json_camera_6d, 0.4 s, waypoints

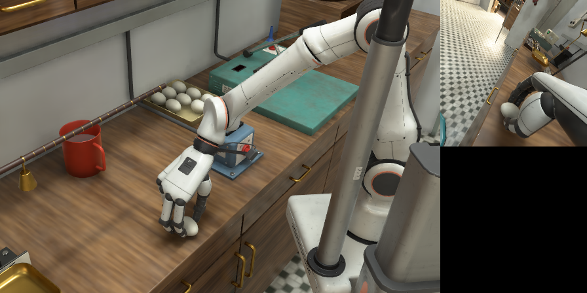R -82 193 1212, -5 81 58, -66 41 -63, 38, tips 21 37 177, 34 95 178, 9 96 178, -14 58 84, -31 58 76. Camera 1756, 6 -81 -59
{"arm": {"position": [-0.082, 0.193, 1.212], "rotation": [0.751, 0.419, -0.510, -0.658, 0.411, -0.631], "gripper": 0.038, "thumb": [0.021, 0.037, 0.177], "index": [0.034, 0.095, 0.178], "middle": [0.009, 0.096, 0.178], "ring": [-0.014, 0.058, 0.084], "little": [-0.031, 0.058, 0.076]}}

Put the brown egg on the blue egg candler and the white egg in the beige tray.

{"arm": {"position": [-0.081, 0.177, 1.203], "rotation": [0.751, 0.419, -0.510, -0.658, 0.411, -0.631], "gripper": 0.023, "thumb": [0.022, 0.043, 0.175], "index": [0.034, 0.092, 0.178], "middle": [0.009, 0.094, 0.177], "ring": [-0.014, 0.060, 0.082], "little": [-0.031, 0.058, 0.074]}}
